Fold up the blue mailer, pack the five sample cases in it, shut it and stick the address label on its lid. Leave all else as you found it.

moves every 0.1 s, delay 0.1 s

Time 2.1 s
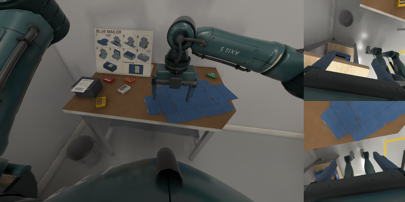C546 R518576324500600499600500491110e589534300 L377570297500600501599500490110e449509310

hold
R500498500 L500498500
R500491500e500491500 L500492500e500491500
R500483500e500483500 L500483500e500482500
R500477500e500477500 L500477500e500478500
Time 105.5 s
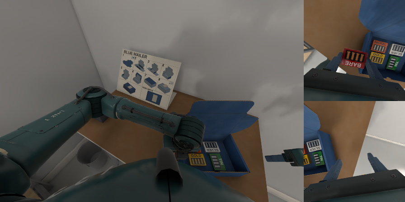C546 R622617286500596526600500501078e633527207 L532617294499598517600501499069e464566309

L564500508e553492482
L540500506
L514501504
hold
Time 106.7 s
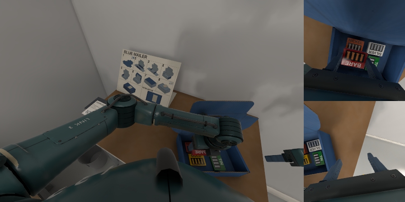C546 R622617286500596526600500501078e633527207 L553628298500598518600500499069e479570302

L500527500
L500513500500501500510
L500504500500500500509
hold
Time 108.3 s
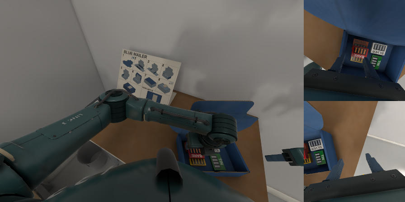C546 R615614288499597525600499508058e634528210 L540616296501598521600499499045e465564310

R442476510496485497500 L435501498506500501500
R442476509496485497500 L435501498505500501500e445497507
R443477510496485497500 L435502497505500501500e443496503
R443477510496486497500 L435501498505499501500e442495498
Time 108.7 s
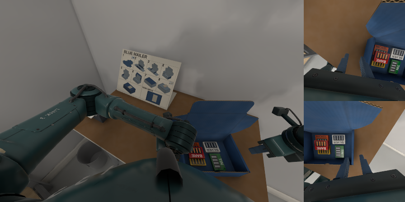C546 R590604292499598519595496530030e637539226 L513616295501596529600499499034e441564313

R442477510496486498500 L440501498504499501500e444492495
R443477510496485498500e483528578 L462502498503500500500
R443477510496485497500e472519583 L486503499
R443476511496485497500e463507582 L498502500500500501500
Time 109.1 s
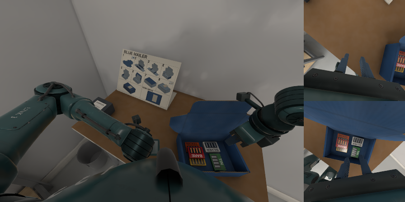C546 R565593296499599513586494550030e630552259 L493617294501594535600499499034e425562311

R446478510496486498500e461489570
R466487506497491499500e475483540
R488497501e492488512
R500502499500500501500
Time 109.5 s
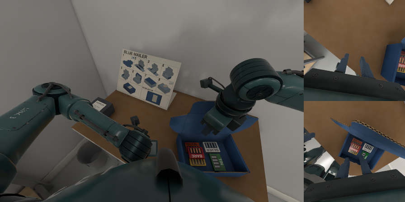C546 R547586299501600508577494564030e619547278 L493618294501594534600500499034e426562310

hold
hold
hold
hold
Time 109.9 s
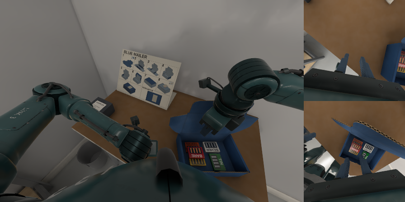C546 R547587299500600509577494563030e619547278 L493618294500594534600500499034e426562311

R500500500
B498497500
B493492500
B488486500
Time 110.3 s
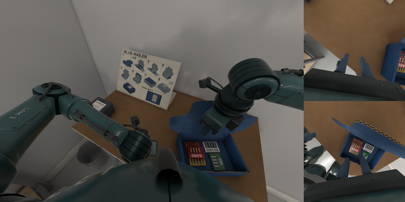C546 R547587299500600509577495563030e619547277 L493618294501594534600500499034e426562310

B484480500
B481475500
B477471500
B474468500
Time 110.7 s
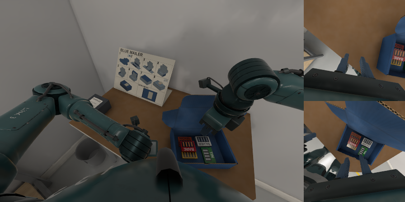C546 R547587299500600509577495563030e619547277 L493618294501594534600500499034e426562310

B472466499
B472465499
B471464500
B472465500
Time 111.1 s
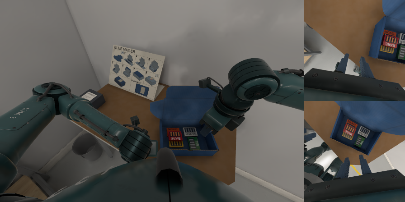C546 R547587299500600509577495563030e619547278 L493618294500594534600500499034e426562310

B473466500
B475469500
B477472500
B481476500
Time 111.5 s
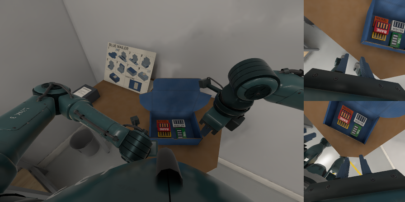C546 R547587299500600509577495563030e618547279 L493618294500594534600500499034e424562312

B485481500
B489487500
B494493500
hold
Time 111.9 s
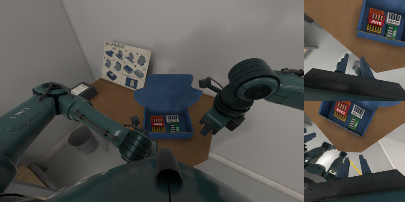C546 R547587299500600509577495563030e619547278 L493617295500594534600500499034e425562311

hold
hold
hold
hold
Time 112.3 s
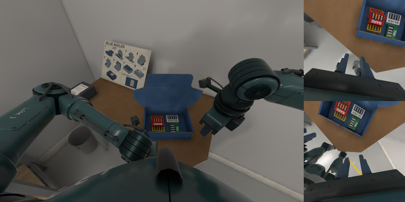C546 R547587299500600509577495563030e619547278 L493618294500594534600500499034e426562311

R496491523499494500500 L500502522
R491482546497487499500e482486522 L500505544
R489479556497485499500e478477525 L499506555
R490479555497485499500 L499506554
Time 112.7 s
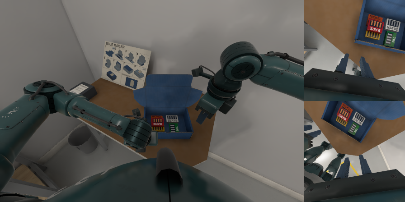C546 R544581314500600505567496574030e613543285 L493620309500594534600500499034e420559310

R490478553498485500500e473482524 L499508549500499500500e492496499
R490478554498484500500e470477523 L500511545e497497501
R489479555498482499500e465478523 L500521531
R487480554498479499500e461482522 L500528515500500500466
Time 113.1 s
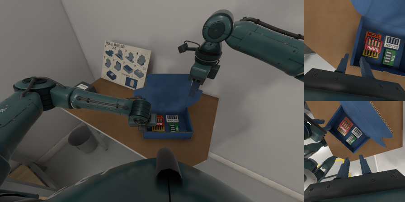C546 R539572338500600501548500588030e599533295 L493625328500594534600500500034e419557310

R481485548499475500500 L500521504
R478490542500473500500 L500508501
R479499533501474500500
R483509525501478500500 L500501499
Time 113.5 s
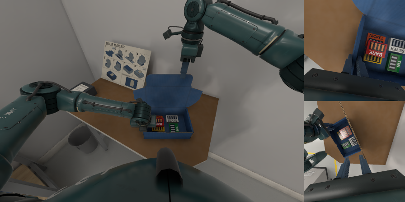C546 R530568357500600499508501600030e581530303 L493631329500594534600500500009e420560309

R490525515501487500500 L501502499
R497536507501495500470 L501503499
R500528502
R500512500 L501503499500500500500
